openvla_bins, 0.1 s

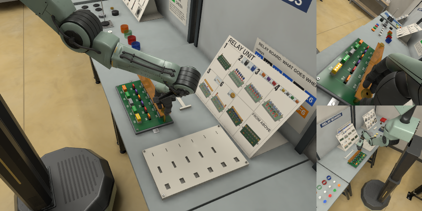R 25 12 971, 0 71 70, -36 -66 66, 21, tips 19 36 149, 31 76 150, 8 76 150, -14 48 80. Base. Camera 784, -1 -71 -71

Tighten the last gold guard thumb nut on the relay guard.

128 128 128 128 145 145 43 128 128 128 128 126 129 128 132 129 128 128 128 128 128 128
